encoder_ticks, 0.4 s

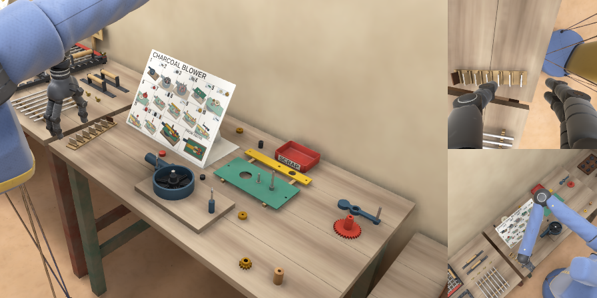R joints 103 -11 -112 120 -63 -1 22, 398 227 99, 0 0 -100, -96 -29 0, 97, tips 0 -63 184, 15 56 185, -15 58 185. Torso joints 760. Base. Camera -59 -1086 889, 55 62 -56, 76 -65 4
3219,1920,776,3414,1335,2038,2294,97,0,-63,184,15,56,185,-15,58,185,760,0,0,2048

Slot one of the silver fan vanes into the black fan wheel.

3219,1920,776,3415,1335,2038,2294,152,0,-92,177,15,91,178,-15,90,179,760,0,0,2048
